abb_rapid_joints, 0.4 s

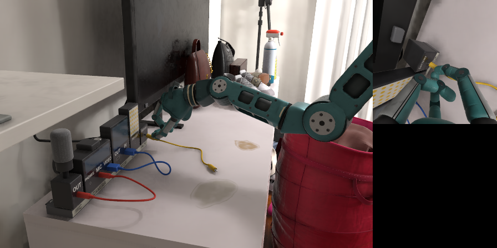R joints 52 23 80 35 -30 145, 502 -453 54, 50 -35 -79, -65 45 -61, 13, tips 0 28 103, 7 4 148, -7 4 149. Torso joints 617. Base. Camera 688 456 405, -28 -90 -33, -96 30 0
MoveAbsJ [52.4,22.9,79.8,34.8,-30.3,144.9], vmax, fine, tool0;
g_MoveTo 12.8;
Set_thumb [0.0,28.5,103.4];
Set_index [6.7,3.9,148.2];
Set_middle [-6.8,3.9,148.7];
Set_torso [616.6];
Set_base [0.0,0.0,0.0];

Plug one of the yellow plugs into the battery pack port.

MoveAbsJ [53.1,20.8,83.0,34.9,-31.6,145.1], vmax, fine, tool0;
g_MoveTo 8.9;
Set_thumb [0.0,28.8,104.4];
Set_index [3.4,1.9,146.2];
Set_middle [-4.7,2.4,147.2];
